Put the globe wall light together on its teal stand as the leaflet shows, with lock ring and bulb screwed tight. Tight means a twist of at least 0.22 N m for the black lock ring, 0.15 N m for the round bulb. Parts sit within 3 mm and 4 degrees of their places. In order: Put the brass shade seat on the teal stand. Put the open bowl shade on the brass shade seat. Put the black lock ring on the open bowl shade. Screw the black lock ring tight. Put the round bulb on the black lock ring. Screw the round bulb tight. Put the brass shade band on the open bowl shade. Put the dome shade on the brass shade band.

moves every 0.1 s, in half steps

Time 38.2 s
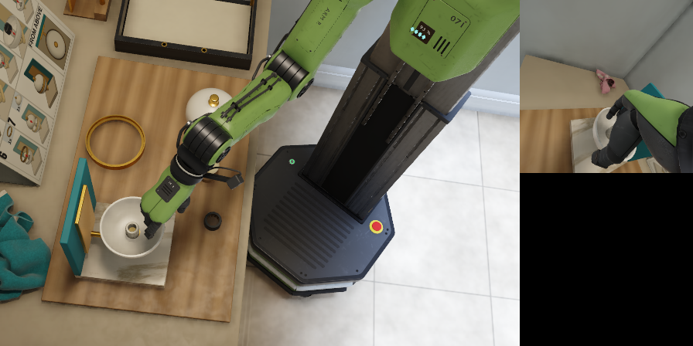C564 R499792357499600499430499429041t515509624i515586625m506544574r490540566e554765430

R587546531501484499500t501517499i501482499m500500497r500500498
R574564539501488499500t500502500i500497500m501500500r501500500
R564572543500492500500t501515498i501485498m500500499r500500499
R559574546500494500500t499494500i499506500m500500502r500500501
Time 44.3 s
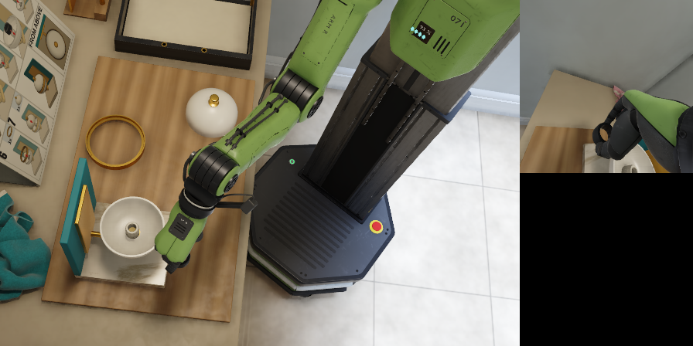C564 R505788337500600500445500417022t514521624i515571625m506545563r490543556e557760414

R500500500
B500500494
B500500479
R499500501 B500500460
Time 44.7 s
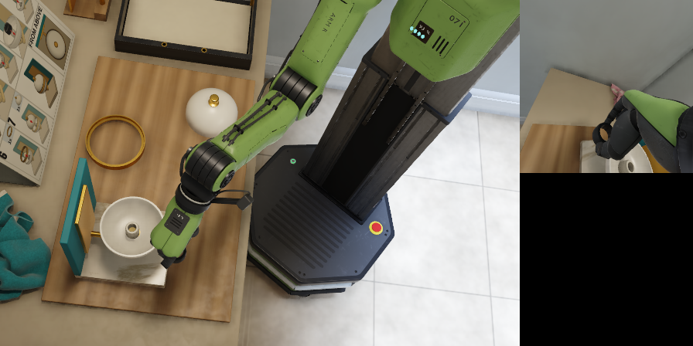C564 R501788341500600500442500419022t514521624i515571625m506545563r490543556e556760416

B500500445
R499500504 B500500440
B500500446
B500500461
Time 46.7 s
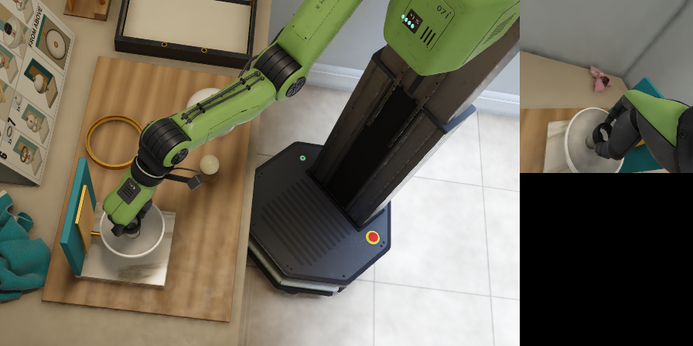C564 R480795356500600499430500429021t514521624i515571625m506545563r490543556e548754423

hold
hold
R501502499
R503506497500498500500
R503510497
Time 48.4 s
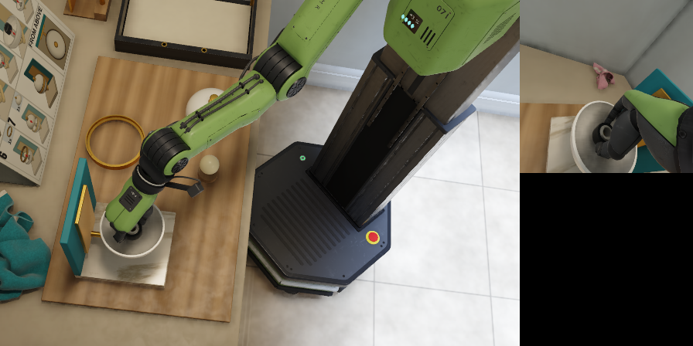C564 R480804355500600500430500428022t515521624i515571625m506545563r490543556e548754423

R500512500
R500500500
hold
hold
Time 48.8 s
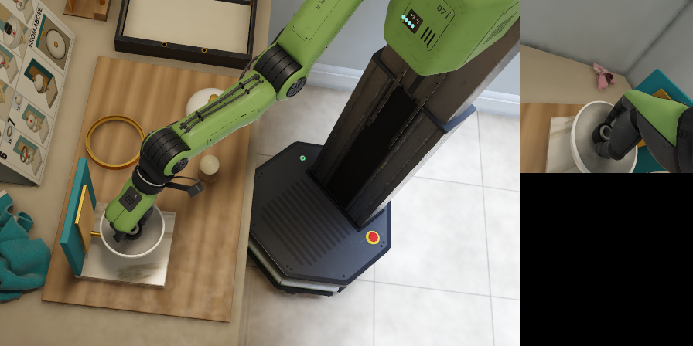C564 R480804355500600500430500428022t515521624i515570625m506545563r490543556e548754423

hold
hold
hold
Rt501508499i501493499m500500501r500500501
R500500503t500498500i500502500m500500502
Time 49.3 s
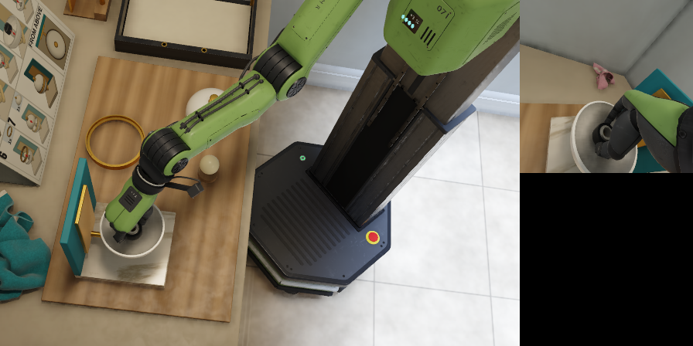C564 R480804355500600500430500428022t515521624i515571625m506545563r490543556e548754423

Rt499495500i500505500m500500503r500499502
Rt494496500i505503500r500499502
Rt487500500i512499500m500500502r500499502
Rt483506500i517494500m500500502r500500502
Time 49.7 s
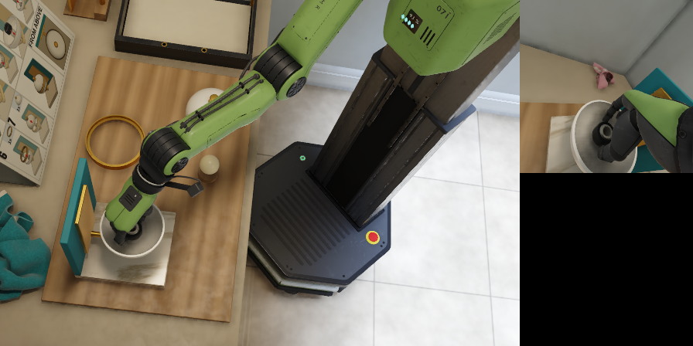C564 R480804355500600500430500428026t505518624i524573626m506545566r490542559e548755423

Rt485508500i515492500r500500502
Rt493509500i506492500
Rt502510500i498491499m500500501r500500501
Rt508512500i494489498r500500501
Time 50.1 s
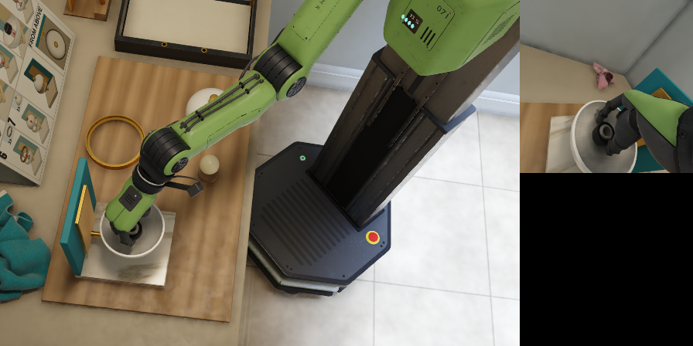C564 R480804355500600500430500428011t496528625i533564625m506545568r490542561e548755423

Rt509507500i494492498m500500501
Rt509506500
Rt509505500i494494498
Rt510505499i493494497m500500501
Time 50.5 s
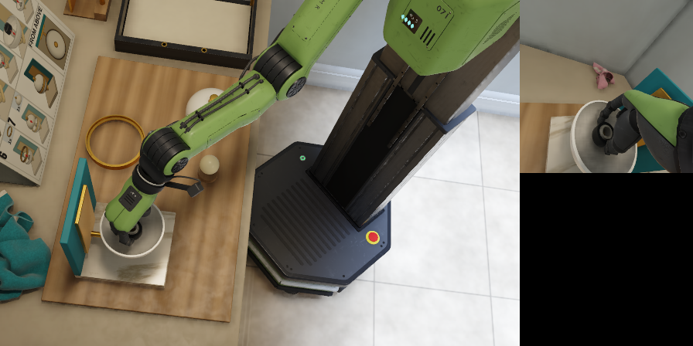C564 R480804355500600500430500428013t499527625i530565626m506545569r490542561e548755423

R500500500t511505499i492494498r500500501
Rt512506499i492494498
Rt513507499i493493498
Rt512509498i493493498
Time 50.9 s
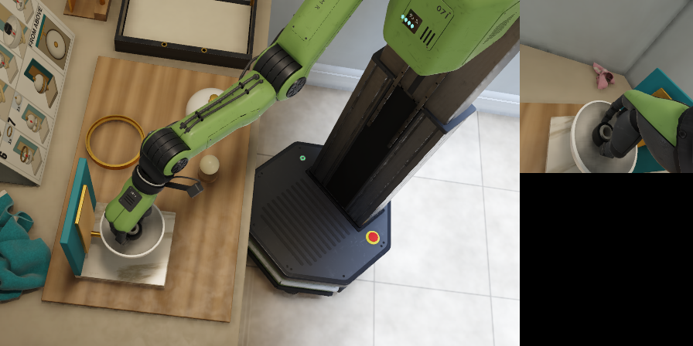C564 R480804355500600500430500428020t508522625i521569626m506545569r490542562e548754423

Rt511510498i494492498
Rt505499499i495501499
Rt503497500i498503500
Rt502495500i500505500
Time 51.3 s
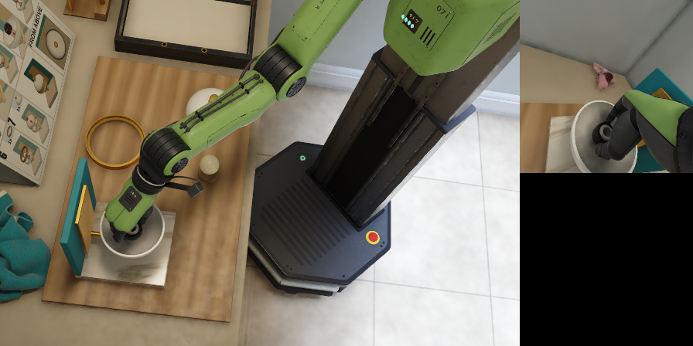C564 R480804355500600500430500428024t514519624i515573625m506545569r490542562e548754423

Rt498497500i503503500
Rt490499500i509500500
Rt483504500i515496500
Rt483508500i516493500
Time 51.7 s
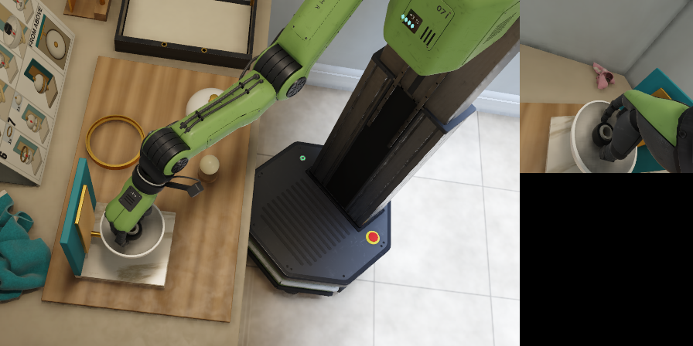C564 R480804355500600500430500428025t501519625i528572626m506545569r490542562e548754423

Rt490509500i510492500
Rt500510499i502491499
Rt506512499i495489498
Rt508511499i494489497
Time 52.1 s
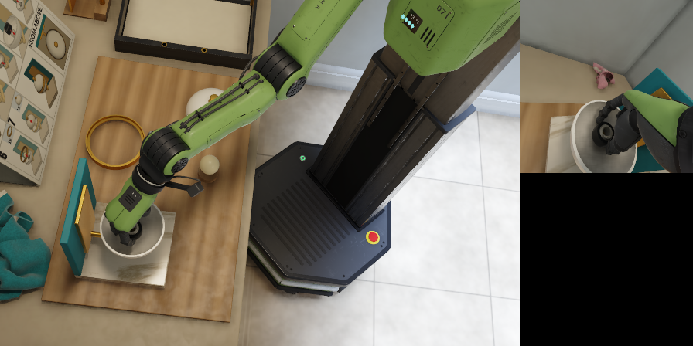C564 R480804355500600500430500428011t497528624i533563625m506545569r490542562e548754423

Rt509507500i495493498
Rt509506500i494493498
Rt510505500i493494498
Rt511506499i492494498
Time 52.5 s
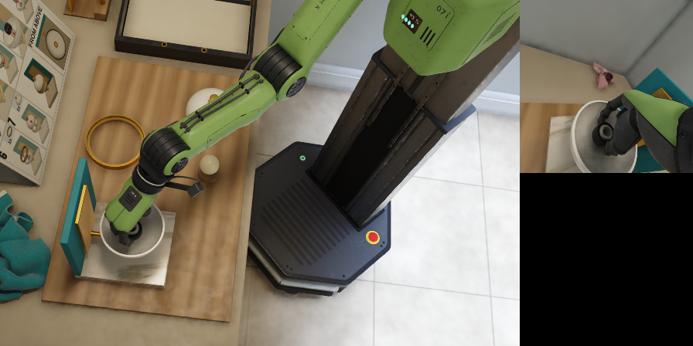C564 R480804355500600500430500428015t500525624i529565625m506545569r490542562e548754423

Rt512506499i491494498
Rt513507499i491494498
Rt512508498i492493497
Rt511510498i494492498
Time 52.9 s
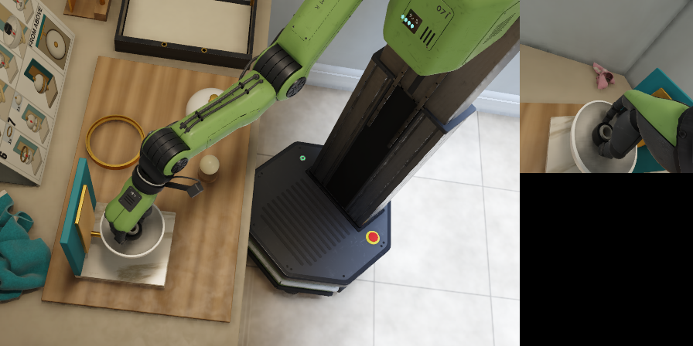C564 R480804355500600500430500428021t510521625i518570625m506545569r490542562e548754423

Rt509510498i496491498
Rt504498500i498502500
Rt501495500i499504500
Rt499496500i501504500
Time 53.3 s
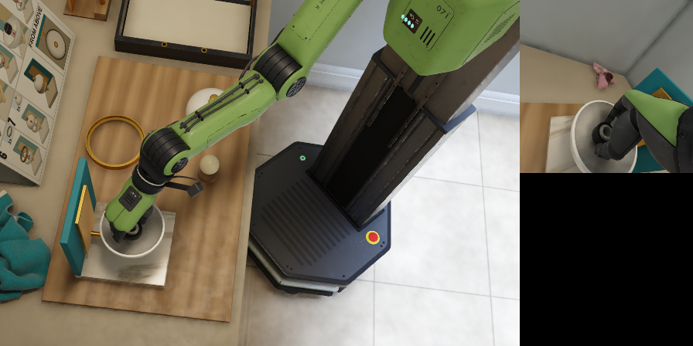C564 R480804355500600500430500428026t514518625i515573626m506545569r490542562e548754423

Rt494498500i507502500
R500500500t486502500i513498500
Rt483507500i517494500
Rt487509500i513492500
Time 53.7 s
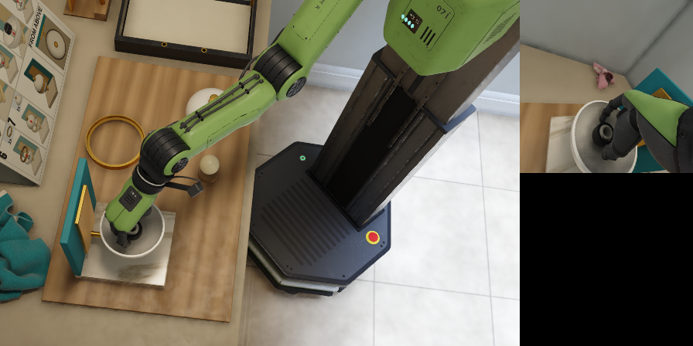C564 R480804355500600500430500428022t498521625i531571626m506545569r490542562e548754423

Rt495509499i505491499
Rt503511499i497490498
Rt507511499i493489498
Rt509507501i494493499
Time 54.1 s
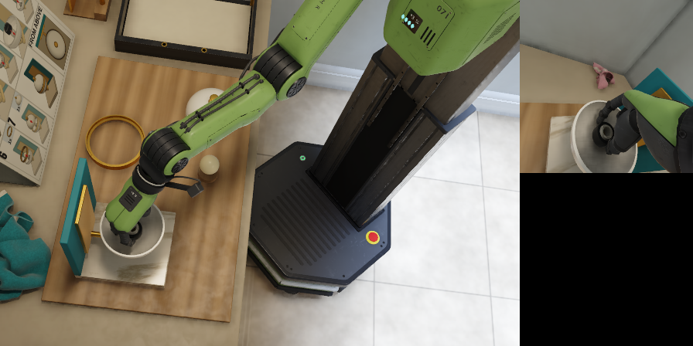C564 R480804355500600500430500428011t497528624i532563625m506545569r490542562e548754423

Rt509506500
Rt510506500i495494498
Rt511506499i494494497
Rt512506499i492495498
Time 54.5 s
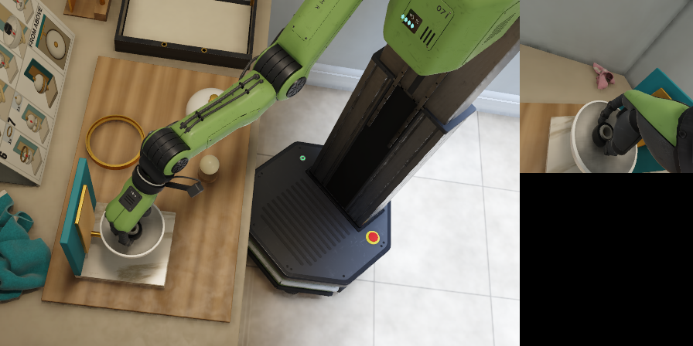C564 R480804355500600500430500428015t501525624i528566625m506545569r490542562e548754423

Rt513506499i491494498
Rt513507498i491493498
Rt512509498i492492498
Rt511510498
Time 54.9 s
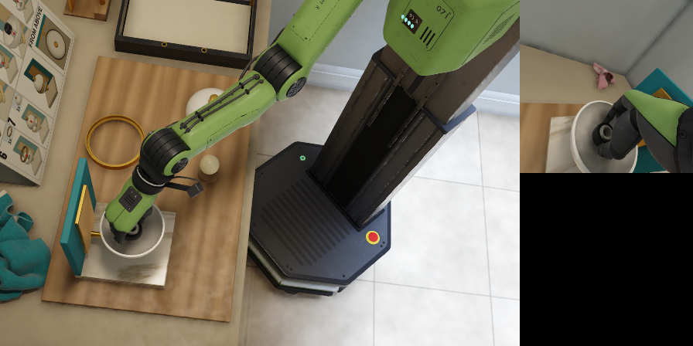C564 R480804355500600500430500428022t511521625i517570626m506545569r490542562e548754423

Rt505500500i497501500
Rt503497500i499504500
Rt501496500i500504500
Rt496497500i504502500
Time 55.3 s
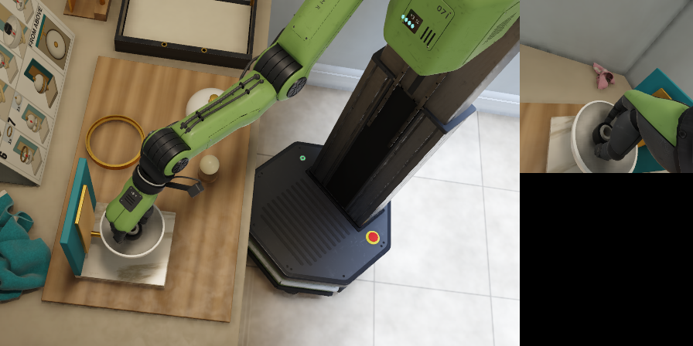C564 R480804355500600500430500428027t515518625i515574626m506545569r490542562e548754423

Rt489500500i511499500
Rt483505500i516495500
Rt484508499i515493499
R500500500t492509499i508492499
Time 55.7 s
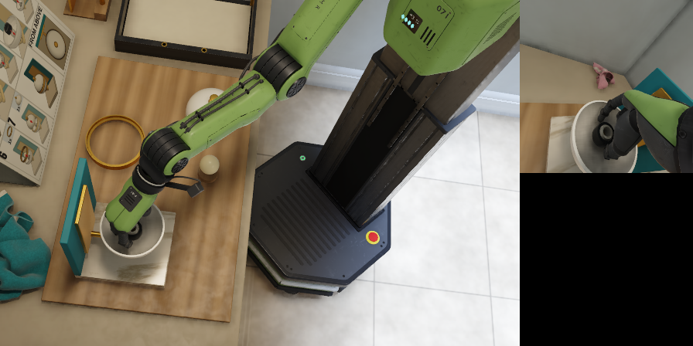C564 R480804355500600500430500428019t496522624i534569625m506545569r490542562e548754423

Rt501510500i500491499
Rt506511500i494489498
Rt507510500i494490498
Rt509507500i495493498
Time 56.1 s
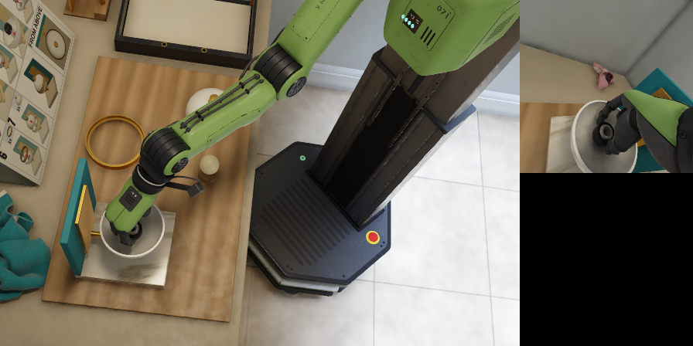C564 R480804355500600500430500428011t497528624i532563625m506545569r490542562e548754423

Rt509506500i494494498
Rt510505500i493495498
Rt511505499i492495498
Rt512506499i492494498
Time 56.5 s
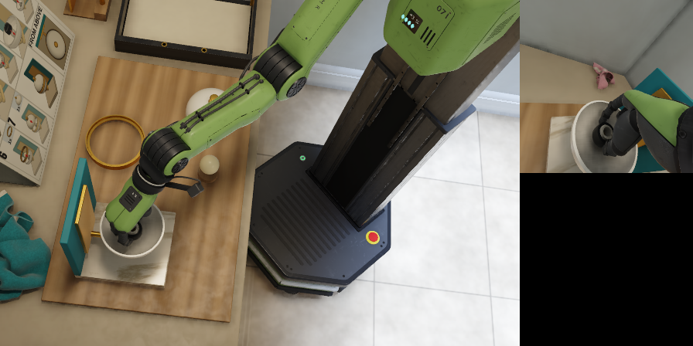C564 R480804355500600500430500428017t503524625i526567625m506545569r490542562e548754423

Rt513507498i492494498
Rt512508498i493493498
Rt511509498i494492498
Ri496491498
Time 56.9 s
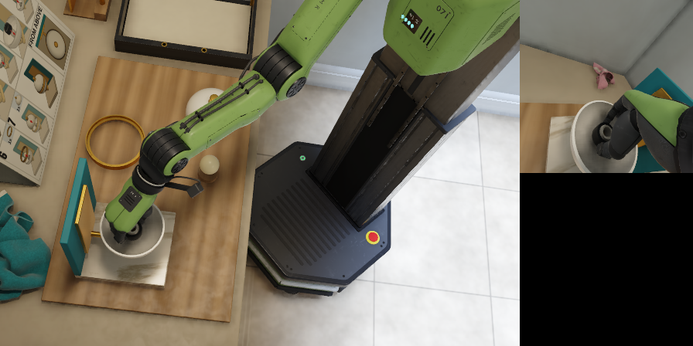C564 R480804355500600500430500428021t513521625i516570625m506545569r490542562e548754423

Rt503498500i498503500
Rt501495500i499505500
Rt499496500i502505500
Rt492498500i508501500
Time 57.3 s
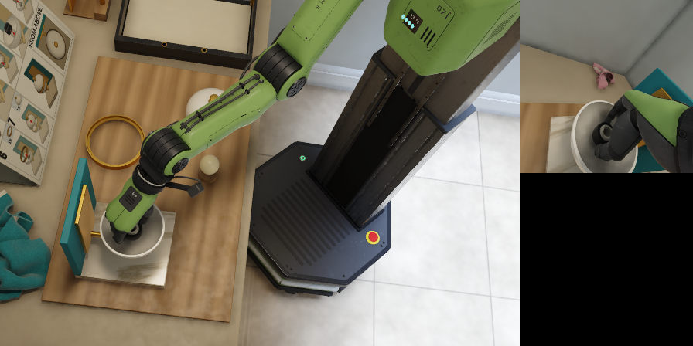C564 R480804355500600500430500428028t514517625i516575625m506545569r490542562e548755423

Rt485503500i515497500
Rt482507500i516493500
Rt488509500i511492500
Rt497510499i503491499
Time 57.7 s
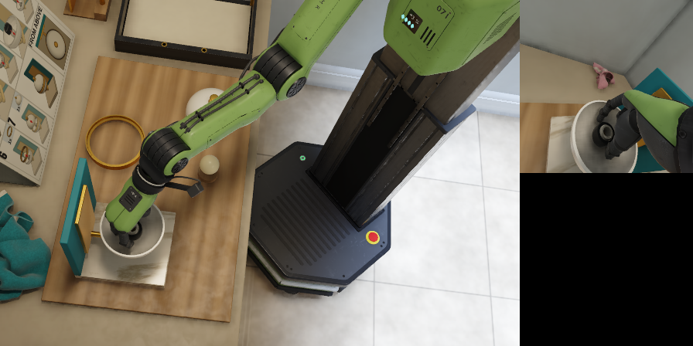C564 R480804355500600500430500428017t495524625i534567626m506545569r490542562e548754423

Rt505511499i496490498
Rt508511500i494489498
Rt509507500i495493498
Rt509506500i494493498
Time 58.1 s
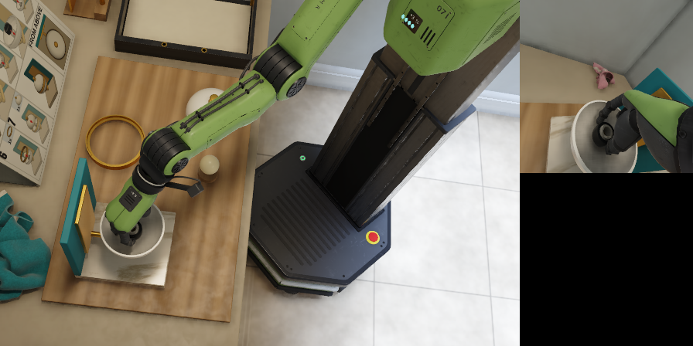C564 R480804355500600500430500428011t497528624i532563625m506545569r490542562e548754423

Rt510506500i493494498
Rt511506499i493495498
Rt512506499i492495498
Rt513507498i492494497
